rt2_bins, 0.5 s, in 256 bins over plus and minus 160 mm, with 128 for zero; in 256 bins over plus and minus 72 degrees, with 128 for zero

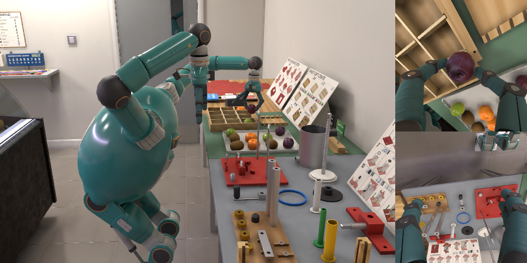R 288 -350 307, 0 0 -100, 0 100 0, 126, tips 0 -75 146, 12 74 147, -12 74 147. L 520 420 106, -4 2 -100, 87 -49 -5, 78, tips 0 29 143, 12 -29 149, -12 -103 128. Base. Camera 346 -1449 629, -6 94 -33, 100 5 -2

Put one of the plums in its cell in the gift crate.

0 128 128 128 128 128 128 0 128 128 128 128 128 128 128 128 128 102 209 122 128 129 128 128 128 128 128 128 128 128 128 128 128 128 128 128
